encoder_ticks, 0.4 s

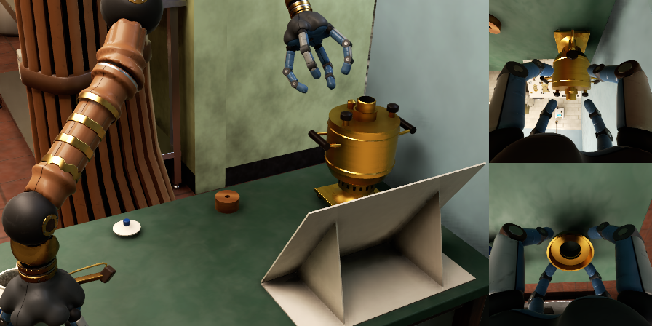R joints 20 47 101 52 -57 -58 -6, 428 -723 44, 0 0 -100, 18 -98 0, 96, tips 0 -57 179, 58 0 179, 0 58 179, -58 0 179. L joints 0 -27 10 122 39 -62 -95, 496 191 269, 60 -42 -68, 1 85 -52, 95, tips 0 57 179, 57 0 178, 0 -57 179, -57 0 179. Torso joints 622. Base. Camera 1138 -1309 908, -44 76 -48, 86 51 3
2275,2578,3195,2640,1399,1388,1978,96,0,-57,179,58,0,179,0,58,179,-58,0,179,2049,1742,2159,3438,2496,1339,964,95,0,57,179,57,0,178,0,-57,179,-57,0,179,622,0,0,2048

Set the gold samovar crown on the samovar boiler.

2274,2578,3195,2640,1399,1388,1978,72,0,-49,178,49,0,179,0,47,178,-49,0,178,2049,1742,2160,3438,2496,1339,964,95,0,57,179,57,0,178,0,-58,179,-57,0,179,622,0,0,2048
